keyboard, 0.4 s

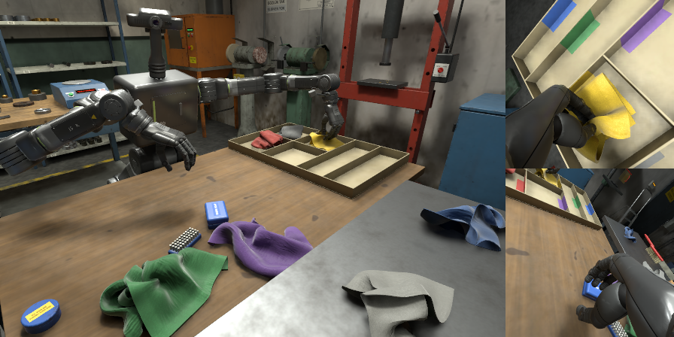R -215 339 767, 13 99 1, 99 -13 10, 40, tips 15 19 124, 21 74 125, 4 74 125, -13 75 122, -28 77 109. L 305 412 1229, -25 91 34, -53 -42 74, 1, tips 12 -43 122, 19 -59 126, 4 -58 127, -12 -50 122, -27 -52 110. Base. Camera 1272, -1 42 91, 100 2 0

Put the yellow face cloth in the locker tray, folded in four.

R> x1 L> d4 f12 s3 k3 l2 x1
